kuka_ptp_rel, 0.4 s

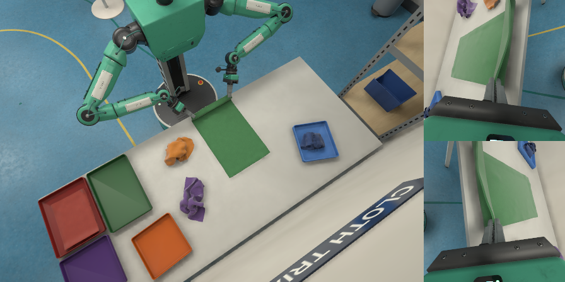R joints 54 58 -91 139 9 -53 -1, 444 -119 838, 62 47 -63, 72 0 70, 3. L joints 64 60 -102 140 6 -50 6, 441 132 839, 61 -47 -63, -72 0 -70, 3. Torso joints 595. Base. Camera 1019 -326 2015, -31 17 -94, 53 85 -1

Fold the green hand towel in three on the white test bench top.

R: PTP_REL {A1 12.89, A2 -1.50, A3 1.03, A4 -5.15, A5 33.02, A6 0.35, A7 -8.58}
R: GRIP(0.1)
L: PTP_REL {A1 14.36, A2 -1.84, A3 -1.18, A4 -5.39, A5 34.52, A6 3.70, A7 -10.69}
L: GRIP(0.8)
